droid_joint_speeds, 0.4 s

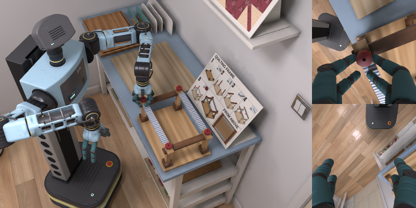R joints -12 125 35 122 129 -87 -45, 360 -250 1137, 0 0 -100, 0 100 0, 112, tips 19 -66 131, 19 66 131, -19 66 131, -19 -66 131. L joints 89 46 -82 119 92 -96 -86, 398 133 1007, 0 0 -100, 93 36 0, 26, tips 19 21 131, 19 -21 131, -19 -14 130, -19 13 130. Torso joints 707. Base. Camera 832 -851 2259, -23 61 -76, 93 36 1

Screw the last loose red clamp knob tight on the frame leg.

[-0.01, -0.01, -0.01, 0.02, -0.01, 0.02, 0.01, 0.00, 0.000, 0.000, 0.000, 0.000, 0.000, 0.000, 0.000, 0.000, 0.000, 0.000, 0.000, 0.000, -0.05, 0.09, 0.03, 0.17, -0.02, -0.01, -2.11, 0.90, 0.001, 0.003, 0.000, 0.000, -0.006, 0.002, 0.000, -0.003, 0.000, 0.000, 0.004, 0.000, 0.007, 0.000, 0.000, 0.000]
